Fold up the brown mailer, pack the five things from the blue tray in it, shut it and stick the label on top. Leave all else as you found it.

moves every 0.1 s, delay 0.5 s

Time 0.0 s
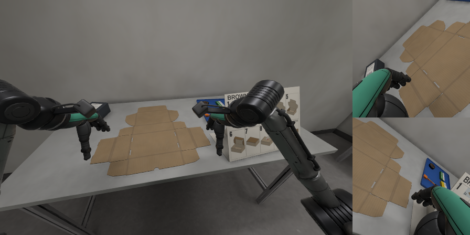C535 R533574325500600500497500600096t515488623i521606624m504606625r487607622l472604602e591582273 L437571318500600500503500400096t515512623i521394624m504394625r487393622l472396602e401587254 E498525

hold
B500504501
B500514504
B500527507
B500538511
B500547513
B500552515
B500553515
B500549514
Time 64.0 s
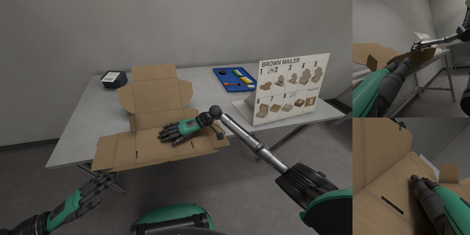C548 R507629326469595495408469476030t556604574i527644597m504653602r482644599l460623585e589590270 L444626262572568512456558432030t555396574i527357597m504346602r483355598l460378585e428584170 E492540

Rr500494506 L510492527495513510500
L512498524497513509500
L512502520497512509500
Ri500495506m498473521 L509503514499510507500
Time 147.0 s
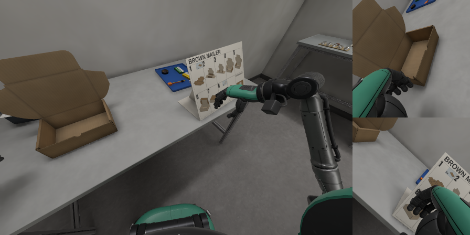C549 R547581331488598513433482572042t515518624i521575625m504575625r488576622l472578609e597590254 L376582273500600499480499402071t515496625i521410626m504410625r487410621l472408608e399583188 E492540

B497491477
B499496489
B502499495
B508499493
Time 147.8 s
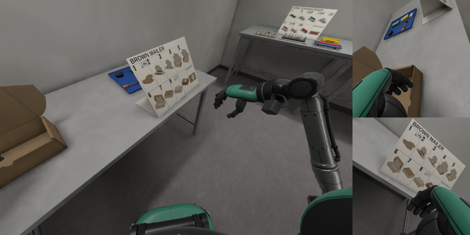C549 R547580331488598513433482572042t515518624i521575625m504575625r488576622l472578609e599590252 L376582273500600499480499402071t515496625i521410626m504410625r487410621l472408608e400583191 E492540

R500500500 B536497465
B540497461
B543497458
B545496457
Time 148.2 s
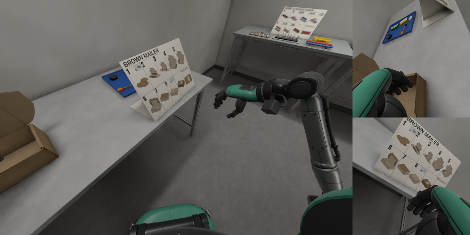C549 R547580331488598513433482572042t515518624i521575625m504575625r488576622l472578609e600590252 L376582273500600500480500402071t515496625i521410626m504410625r487410621l472408608e400583192 E492540

B546496456
B546496455
B545496455
B544496457
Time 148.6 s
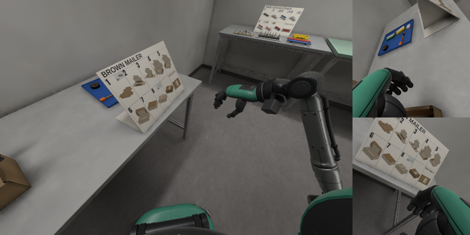C549 R547580331488598512433483572042t515518624i521575625m504575625r488576622l472578609e599590251 L376582273500600500480500402071t515496625i521410626m504410625r487410621l472408608e401583188 E492540

B542497460
B538497463
B534498467
B529498472
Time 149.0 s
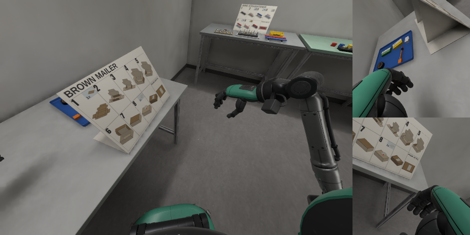C549 R548580331488599512433483572042t515518624i521575625m504575625r488576622l472578609e599590251 L376582273500600499480499402071t515496625i521410626m504410625r487410621l472408608e401583187 E492540

B524498477
B518499483
B512500489
B505500495
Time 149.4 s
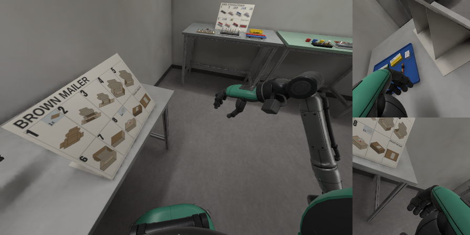C549 R548581331488599512433483572042t515518624i521575625m504575625r488576622l472578609e600590251 L376582272500600499480499402071t515496625i521410626m504410625r487410621l472408608e401583188 E492540

hold
hold
hold
hold
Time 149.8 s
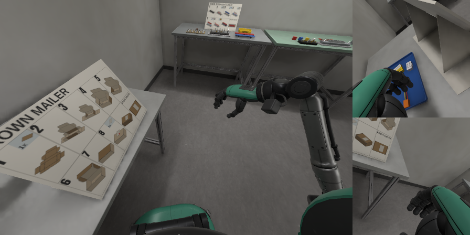C549 R547581331488599512433483572042t515518624i521575625m504575625r488576622l472578609e599590251 L376582272500600499480499402071t515496625i521410626m504410625r487410621l472408608e400583190 E492540

E501500
E514499
E539497
E572494
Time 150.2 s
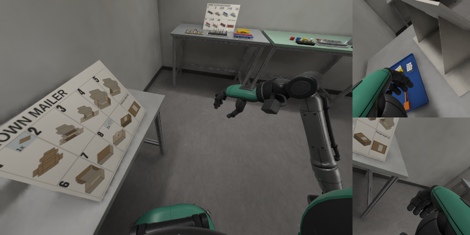C549 R547580331488598512433483572042t515518624i521575625m504575625r488576622l472578609e600590252 L376582273500600500480500402071t515496625i521410626m504410625r487410621l472408608e400583192 E492540

E605491
E630488
E644487
E646487
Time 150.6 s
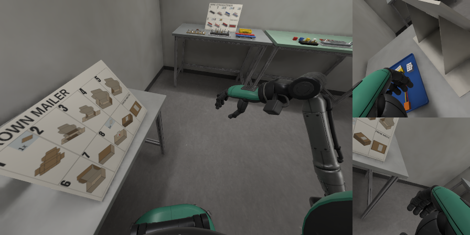C549 R549580331488599512434483573042t515518624i521575625m504575625r488576622l472578609e600590251 L377582274500600499479499402071t515496625i521410626m504410625r487410621l472408608e400583192 E493540

E635488
E613490
E580493
hold
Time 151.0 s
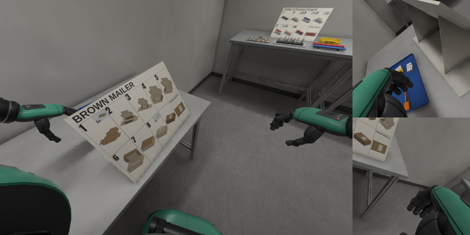C546 R588581300495599516472483595042t515518624i521575625m504575625r488576622l472578609e599591205 L408583323500600499439499421071t515496625i521410626m504410625r487410621l472408608e394584240 E519538

hold
hold
hold
hold
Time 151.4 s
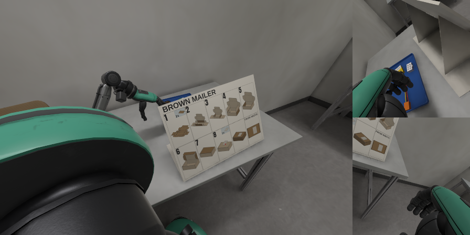C540 R611583243504599517527483595042t515518624i521575625m504575625r488576622l472578609e571593156 L471585357500600500406499465071t515496625i521410626m504410625r487410621l472408608e415586294 E551535

hold
hold
L503502514500495500500t500503500i500498500m500497500r500497501l500498499
L506504530500489500500
L509507542500485500500
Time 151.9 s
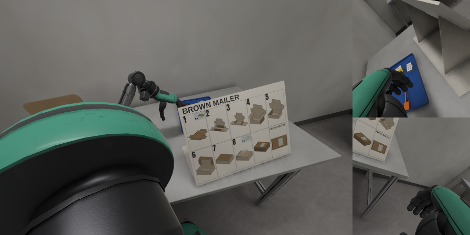C539 R612584231506599516536483592042t515518624i521575625m504575625r488576622l472578609e563594149 L485585360500600500403500475071t515496625i521410626m504410625r487410621l472408608e422587303 E557534

L510508547500483500500
L511508550501482500500
L512508550501481500500
L512507550501481500500
L512506551501481500500
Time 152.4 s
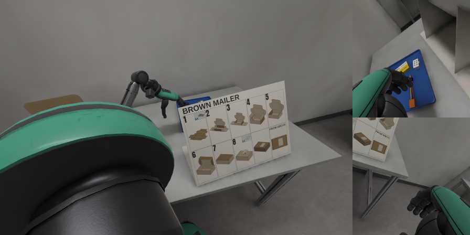C539 R612584231506598516537483591042t515518624i521575625m504575625r488576622l472578609e563594149 L487587368499600499406499466075t515498625i521408626m504408625r487407622l472406607e423585306 E557534

L513506552502481499500
L514507552502481499500
L513507552502482500500
L511507551501482500500
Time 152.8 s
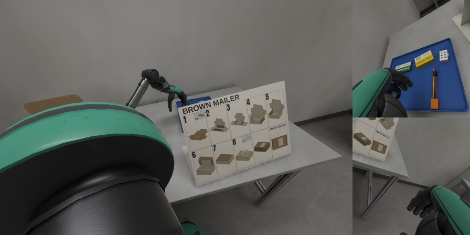C539 R612584231506598516537483591042t515518624i521575625m504575625r488576622l472578609e563594149 L491590386499600498416499445076t515499625i521408626m504408625r487407622l472406607e426580316 E557534

L509505545501484500500
L506503537502487499500
L503501521502492499500
hold
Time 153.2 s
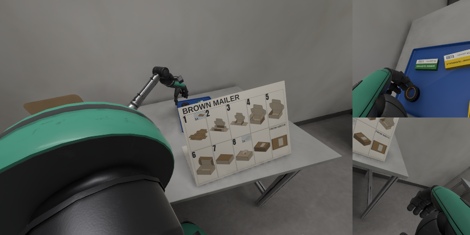C539 R612584231506598516537483591042t515518624i521575625m504575625r488576622l472578609e563594149 L497593411500600498437498423076t515499625i521408626m504408625r487407622l472406607e432572328 E557534

L500500501
L500500500501500500500
L501502501t500501500i500499500m500499500r500499500
L502514503
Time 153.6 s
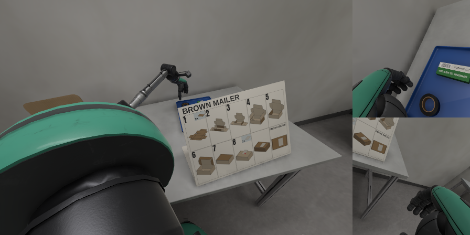C539 R612584231506599516537483591042t515518624i521575625m504575625r488576622l472578609e563594149 L500595427500600498452498412076t515499625i521408626m504408625r487407622l472406607e442563337 E557534

L503527505
L503536505
L503537504
L501534502
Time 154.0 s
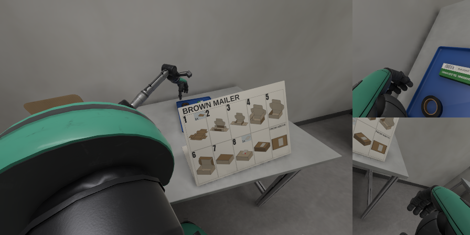C539 R612584231506598516537483591042t515518624i521575625m504575625r488576622l472578609e563594149 L500596429500600499455500411076t515499625i521408626m504408625r487407622l472406607e443563338 E557534

L500527501
L500516499
hold
L500501500
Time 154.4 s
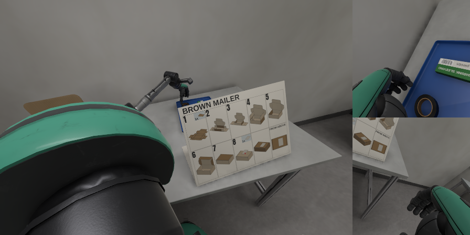C539 R612584231506599516537483591042t515518624i521575625m504575625r488576622l472578609e563594149 L502608430500600499455499411078t515500625i521407626m504407625r487406622l472406607e446566337 E557534

hold
Lt500499500i500501500m500503500r500501499l501509502
Lt500497500i500503500m500505500r500504499l501511502
Lm500505500r500504500l500510502
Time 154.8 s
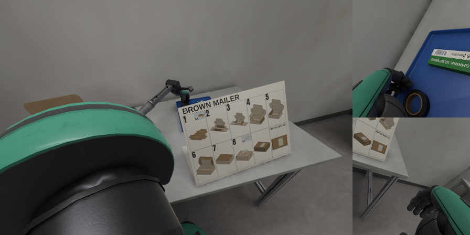C539 R612584231506598516537483591042t515518624i521575625m504575625r488576622l472578609e563594149 L502617431500600500455500411078t515500625i521407626m504407625r487407622l472406607e448570336 E557534

Lt500497500i500503500m500505500r500506500l500506500
Lt500497500i500503500m500505500r500506500l500505500
Li500503500m500505500r500505500l500504500
Lt500497500i500503500m500505500r500505500l500505500
Lt500497500i500503500m500505500r500505500l500505500
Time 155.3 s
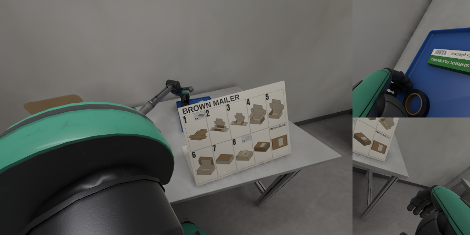C539 R612584231506599516537483591042t515518624i521575625m504575625r488576622l472578609e563594149 L502617431500600500455500411073t515498625i521409626m504410625r487410621l473415609e448570336 E557534

Lt500497500i500503500m500505500r500505500l500505500
Lt500497500i500504500m500505500r500505500l500505500
Lt500496500i500504500m500505500r500505500l500505500
Li500504500m500505500r500505500l500505500
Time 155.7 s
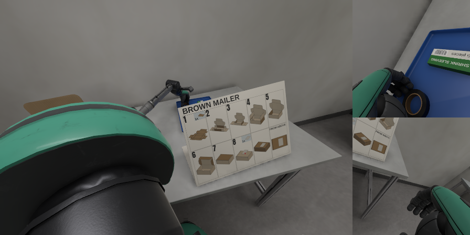C539 R612584231506599516537483591042t515518624i521575625m504575625r488576622l472578609e563594149 L502617431500600500455500411066t515495625i521413626m504416625r487416621l472421609e448570336 E557534

Lt500496500i500504500m500505500r500505500l500505500
Lt500501500i500505500m499500500r500505500l500505500
Li500505500m500499500r500505500l500505500
Li500506500r500505500l500505500
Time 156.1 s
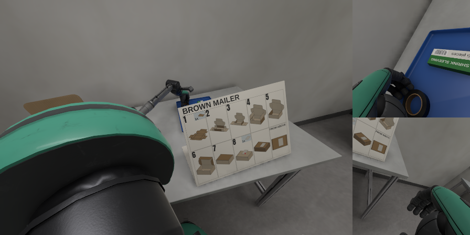C539 R612584231506599516537483591042t515518624i521575625m504575625r488576622l472578609e563594149 L502617431500600500455500411057t515491625i521417626m504423625r487423621l472428609e448570336 E557534

Li500503500r500505500l500505500
Lt500491499i500503499m500503499r500499500l500491500
Lt501483499i500505499m500504499
Lt501479497i500508498m500505498
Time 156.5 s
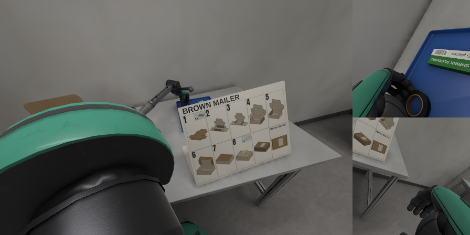C539 R612584231506599516537483591042t515518624i521575625m504575625r488576622l472578609e563594149 L502617431500600500455500411052t515491625i521422626m504425626r487429621l472434609e448570336 E557534

Lt501482498i500510498m500505499
Lt501482498i500513498m500508499r500502500l500502500
Li500514498
L499499500
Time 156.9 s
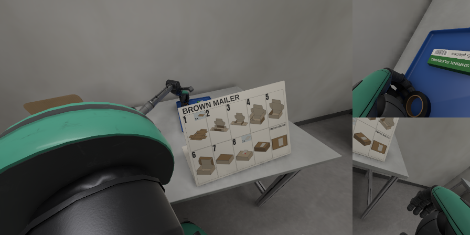C539 R612584231506599516537483591042t515518624i521575625m504575625r488576622l472578609e563594149 L502617431500600500455500411050t515490625i521424626m504425625r487432621l472433609e448570336 E557534

L498498500
hold
hold
hold
L500486500
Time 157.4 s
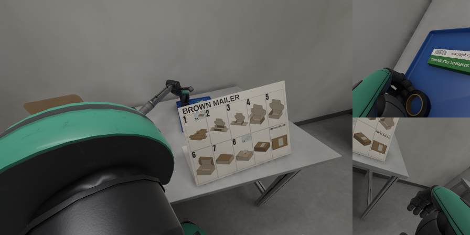C539 R612584231506599516537483591042t515518624i521575625m504575625r488576622l472578609e563594149 L502617431500600500455500411048t515488625i521424625m504426626r487432621l472430609e448570336 E557534

L500472500
L500457500
L499451498
L498449491500502500500
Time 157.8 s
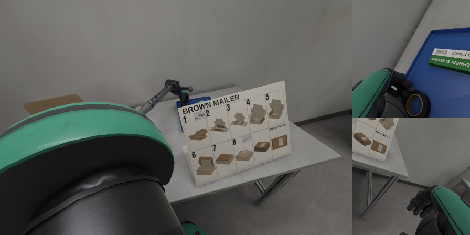C539 R612584231506599516537483591042t515518624i521575625m504575625r488576622l472578609e563594149 L501617431500600500455500411048t515488625i521425625m504426626r487433621l472430609e448570336 E557534

L497455481500505500500
L494471468499509500500e476500490
L491486458499512500500e476516482
L489496451499514500500
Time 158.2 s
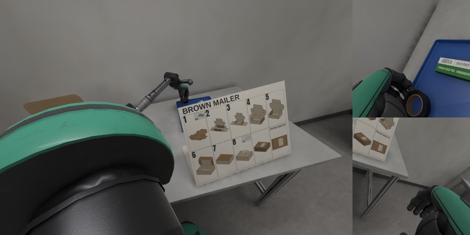C539 R612584231506599516537483591042t515518624i521575625m504575625r488576622l472578609e563594149 L501604431500600500455500411048t515488625i521425626m504426626r487433621l472430609e446567337 E557534

L488499448499514500500
L488502446499514501500
L488502447499514501500
L488502447499515500500
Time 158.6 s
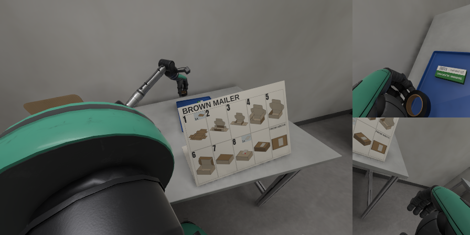C539 R612584231506599516537483591042t515518624i521575625m504575625r488576622l472578609e563594149 L500588423500600500449500414048t515488625i521425626m504426626r487433621l472430609e439562336 E557534

L488502446499515500500t501480497i499512498
L488502446498514501500
L488501447498514501500
L489501454499513500500
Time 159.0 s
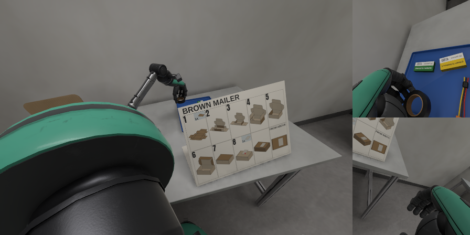C539 R612584231506599516537483591042t515518624i521575625m504575625r488576622l472578609e563594149 L495587399500600501431501428048t515488625i521425626m504426626r487433621l472430609e431575325 E557534

L491502463499510500500
L495502478498506500500
L498501492
hold
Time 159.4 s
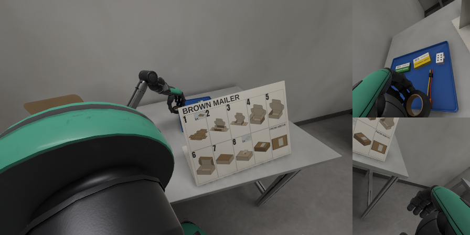C539 R612584231506599516537483591042t515518624i521575625m504575625r488576622l472578609e563594149 L490588376500600501418500443048t515488625i521424626m504426626r487433621l472430609e426584311 E557534

hold
hold
B495500505
B484501516
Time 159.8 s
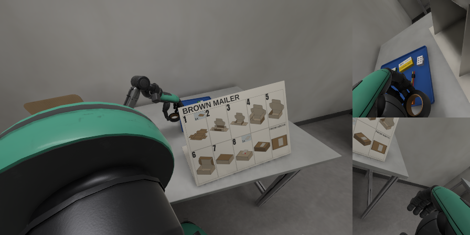C539 R612584231506598516537483591042t515518624i521575625m504575625r488576622l472578609e563594149 L487588364500600500411500454048t515488625i521424626m504426626r487433621l472430609e424589301 E557534

B471501529
B460501541
B450501550
B442501558
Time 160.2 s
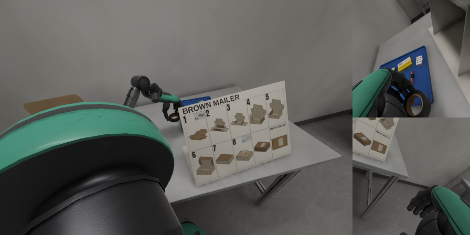C539 R612584231506599516537483591042t515518624i521575625m504575625r488576622l472578609e563594149 L487588363500600499411500454048t515488625i521424626m504426626r487433621l472430609e424589301 E557534

B437500564
Lm501507498 B435499567
B434499567
B436500565
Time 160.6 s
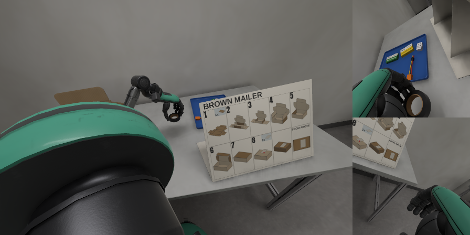C539 R612584230506599516537483592042t515518624i521575625m504575625r488576622l472578609e564593149 L487588363500600499411500454048t515488625i521424626m504426626r487433621l472430609e427589304 E557534

B442501560
B449501552
L503500501500500501500 B458501542
L503500500 B470501531
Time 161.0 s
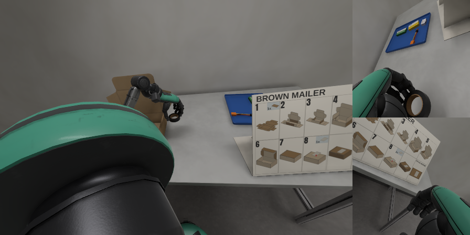C539 R612584230506599516537483592042t515518624i521575625m504575625r488576622l472578609e564593149 L487588363500600499411500454048t515488625i521424626m504426626r487433621l472430609e429589304 E557534

B482500518
hold
hold
hold
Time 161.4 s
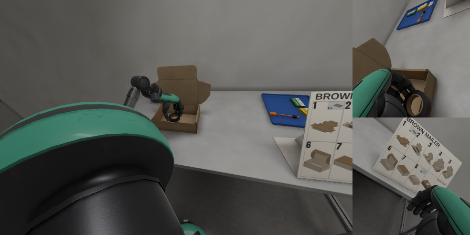C539 R612584231506598516536483591042t515518624i521575625m504575625r488576622l472578609e565594149 L488588363501600499411500454048t515488625i521424626m504426626r487433621l472430609e428589303 E557534

hold
hold
hold
hold
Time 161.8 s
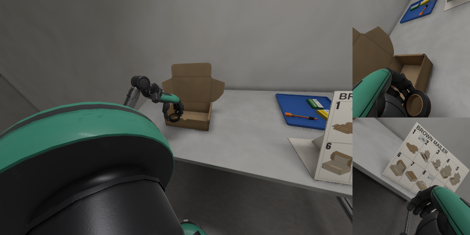C539 R612584231506598516537483591042t515518624i521575625m504575625r488576622l472578609e564594150 L488588363500600500411500454048t515488625i521424626m504426626r487433621l472430609e425589302 E557534

hold
hold
hold
L513499507
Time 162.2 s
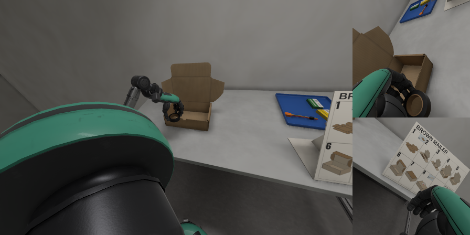C539 R612584231506598516537483591042t515518624i521575625m504575625r488576622l472578609e563594149 L487588363500600499411500454048t515488625i521424626m504426626r487433621l472430609e424589301 E557534

L528499515
L538500522
L543501524
L546500525
